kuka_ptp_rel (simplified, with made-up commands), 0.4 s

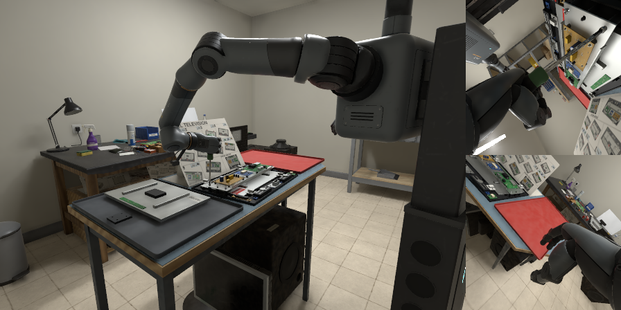R joints -35 105 3 84 -27 44 103, 470 -515 184, 0 0 -100, 84 54 0, 63, tips 16 7 123, 27 86 125, 6 86 125, -16 86 121. L joints 88 63 -127 65 -147 -80 141, 594 226 180, 64 -75 -12, 76 63 13, 0, tips 23 -35 95, 24 -40 69, 6 -38 66, -13 -38 59. Torso joints 736. Base. Camera -272 773 370, 79 -58 -22, -59 -81 -1

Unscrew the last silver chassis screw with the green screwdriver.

R: PTP_REL {A1 -0.35, A2 -0.20, A3 0.60, A4 0.05, A5 -0.45, A6 0.07, A7 0.28}
R: GRIP(62.0)
L: PTP_REL {A1 1.55, A2 7.17, A3 -0.51, A4 10.88, A5 8.08, A6 15.56, A7 -4.18}
